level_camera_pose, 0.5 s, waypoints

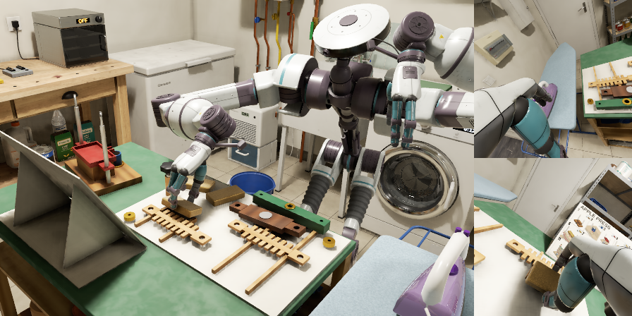R -137 632 1006, -20 95 -22, -57 -30 -76, 29, tips 21 23 153, 22 92 154, 9 54 86. L 411 398 996, 0 100 0, 18 0 98, 119, tips 21 14 152, 30 -130 154, 6 -130 154. Camera 684, 1 44 90, 100 -3 0
R466658501480595478443470424029t500500500i500500500m500500500 L603600499500600500518500598119t500500500i500500500m500500500

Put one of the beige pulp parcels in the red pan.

R465634503480595477443470424014t502522496i503478496m500500493 L603599499
